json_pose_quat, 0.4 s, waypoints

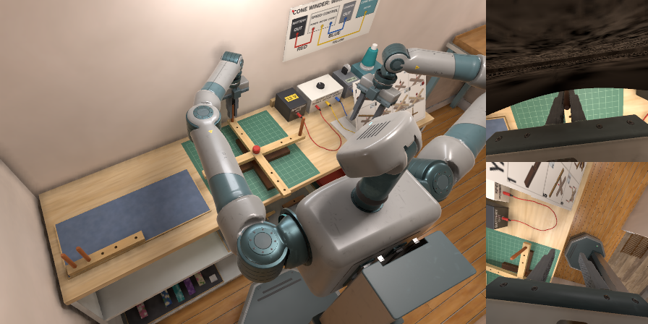R 407 -351 249, -3 14 -99, -97 -25 0, 60. L 766 0 105, -1 0 -100, 9 -100 0, 13. Base. Camera -155 410 1101, 54 -27 -80, -42 -90 3
{"right": {"position": [0.407, -0.351, 0.249], "rotation": [0.045, -0.790, 0.609, 0.056], "gripper": 0.060}, "left": {"position": [0.766, 0.000, 0.105], "rotation": [0.001, 0.999, 0.043, -0.004], "gripper": 0.013}, "base": [0.000, 0.000, 0.000]}

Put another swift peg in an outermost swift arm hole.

{"left": {"position": [0.767, 0.000, 0.113], "rotation": [0.002, 0.999, 0.044, -0.001], "gripper": 0.000}}
